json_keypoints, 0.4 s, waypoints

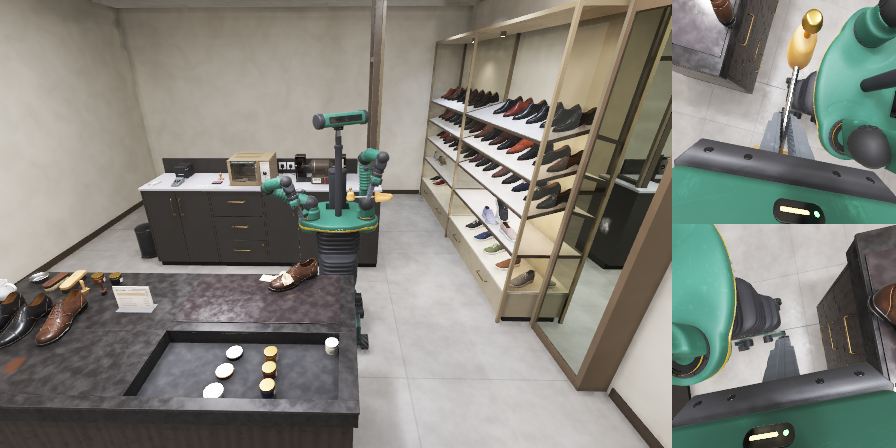R 313 -232 1184, 0 34 -94, 100 0 0, 0. L 314 178 1322, 0 -30 -95, -100 0 0, 13. Base. Camera 2231 -68 2045, -90 2 -43, 3 100 0
{"right": {"points": [312.6, -272.7, 1296.5, 302.5, -231.6, 1183.8, 322.5, -231.6, 1183.8]}, "left": {"points": [314.2, 213.9, 1436.9, 298.1, 177.9, 1322.3, 330.8, 178.1, 1322.4]}, "base": [0.0, 0.0, 0.000]}

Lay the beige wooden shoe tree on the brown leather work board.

{"right": {"points": [312.1, -274.7, 1296.1, 302.1, -232.8, 1183.7, 322.3, -232.8, 1183.7]}, "left": {"points": [314.7, 212.0, 1438.2, 303.4, 176.8, 1323.5, 324.8, 176.9, 1323.4]}, "base": [24.6, -82.4, -0.008]}
